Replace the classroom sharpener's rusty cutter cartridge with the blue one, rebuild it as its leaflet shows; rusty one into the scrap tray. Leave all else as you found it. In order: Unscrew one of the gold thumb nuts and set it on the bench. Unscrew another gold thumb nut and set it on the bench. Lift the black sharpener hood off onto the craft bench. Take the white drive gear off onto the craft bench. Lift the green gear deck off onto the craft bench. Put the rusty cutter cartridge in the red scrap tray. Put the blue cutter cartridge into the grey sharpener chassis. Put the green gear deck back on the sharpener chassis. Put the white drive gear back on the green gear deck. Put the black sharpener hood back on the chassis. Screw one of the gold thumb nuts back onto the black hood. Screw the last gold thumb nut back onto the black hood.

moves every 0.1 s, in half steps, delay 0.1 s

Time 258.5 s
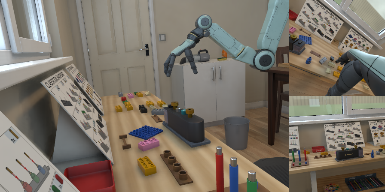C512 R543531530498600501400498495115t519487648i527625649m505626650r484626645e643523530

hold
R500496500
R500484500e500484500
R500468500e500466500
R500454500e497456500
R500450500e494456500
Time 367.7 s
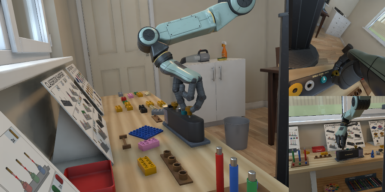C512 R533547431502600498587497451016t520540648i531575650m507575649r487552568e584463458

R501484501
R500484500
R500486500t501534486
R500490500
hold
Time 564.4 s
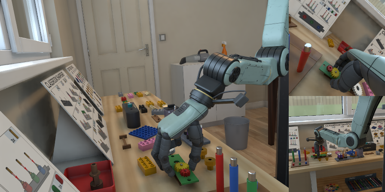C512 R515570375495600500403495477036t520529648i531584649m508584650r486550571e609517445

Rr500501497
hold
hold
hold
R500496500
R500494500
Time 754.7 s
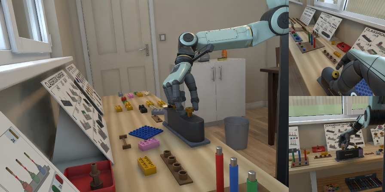C512 R532549430519594473423497436027t519524649i520588650m508552589r487549579e626483468

R500496500
R500484500e500484500
R500472500e500468500
R500468500e499466501
R501478501e500478500
hold
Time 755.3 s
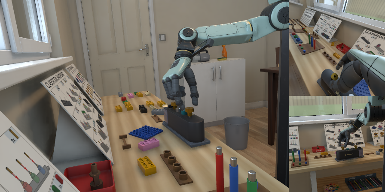C512 R532543430519594473423497436027t519524649i520588650m508552589r487549579e626478468

R500500500
hold
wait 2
Ri500501500m500501501
Rt500493501i501509501m500502509
Rt500480502i504521502m498514537
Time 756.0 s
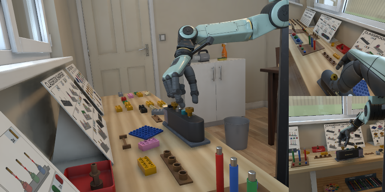C512 R532542430519594473423497436027t519524649i520589650m508552589r487549579e626477468

Rt500469500i508528500m497547556
Rt500472497i508522498m500562544
Ri507514497m502550519
Rm503528502
Rm501513500
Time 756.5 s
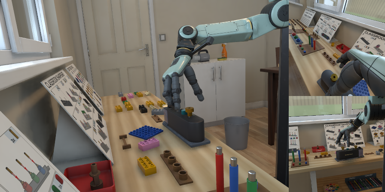C512 R532542430519594473423497436109t519489648i529622650m507612650r487549579e626477468

hold
Ri500501500
hold
hold
R501500499503492503500t500506501i500499500m500499500
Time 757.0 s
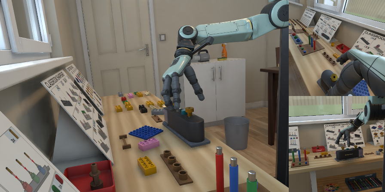C512 R532542430519594473423497436115t519487647i531624650m508625650r487549579e626477468

R501500499504484507500t500509501i500497500m500495500
R501500499505476511500t500511501i500494500m500492500
R501498499508470514500t500510500i500494499m500490500
R503498497511468514500t500510500i500493499m500490500
R503500497511468514500t500510500i500493499m500490500
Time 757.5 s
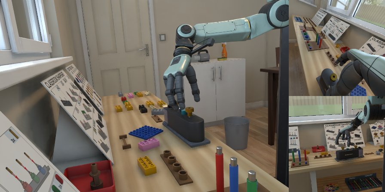C512 R533542430514597482438494422093t519502649i531614650m508615650r487549579e624477468

R503500497508466514500t500511500i500492500m500490500
R503500497508466514500t500511500i500490500m500489500
R504498499508468514500t500510500i500490500m500489500
R503498500508468514500t500509500i500490500m500489500
R503500500507466513500t500508500i500490500m500490500
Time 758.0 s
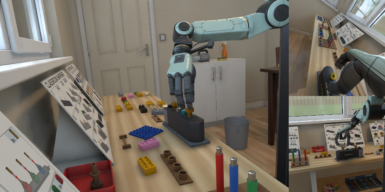C512 R533542431504600494466495406061t519518649i530599650m508598650r487549579e622476467

R501502499507466510500t500507500i500489500
R501502499504464504500t500502500i500495500m501495500
R500500500500462500500t500502500i500495500m501496500
R500500500499462499500m500498500
R500500500500464500500t501500500i500498500m500499500
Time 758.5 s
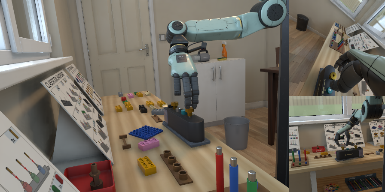C512 R533543431499600497501497400043t519525649i530587650m509587650r487549579e615475467

R500502500500464500500t500501500i500498500m500499500
R500502500501462499500i500499500
R497500500501462499500
R499500499500464500500i500501500
R500500500499464499500
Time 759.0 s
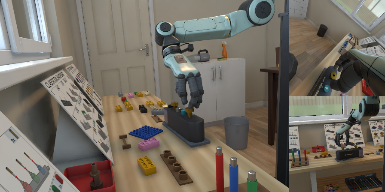C512 R533543431500600498536498407040t519526649i530585650m508586650r487549579e604473465

R500500500501462499500
R500500500501462499500
R501502499500464500500
R500504500500464500500
R499504499500462500500
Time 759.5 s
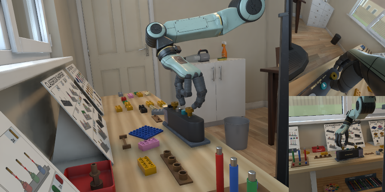C512 R534544431501600497567498425040t519526649i530586650m508586650r487549579e594469463

R499506501501462499500
R499510501501464499500
R499514501500476500500
R500516503500488500500
R501512501500494500500
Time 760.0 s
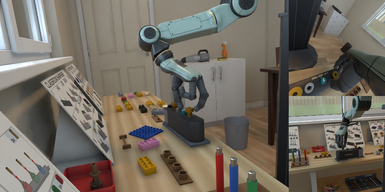C512 R533547432502600498586497448040t519526649i530586650m508586650r487549579e586465459

R500508500
R500506500
hold
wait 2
R499498499t500504500i500496500m500496500
R497498497t500506500i500494500m500495500
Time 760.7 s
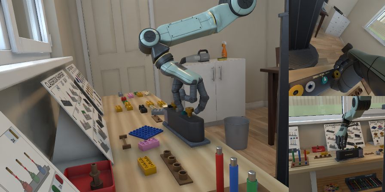C512 R533549432502600498586497450040t519526649i530586650m508586650r487549579e584464458

Ri500494500m500495500
Rt500505500i500494500m500495500
Rt500505500i500494500m500495500
Rt500505500i500494500m500495500
Rt500504500i500499500m500499500
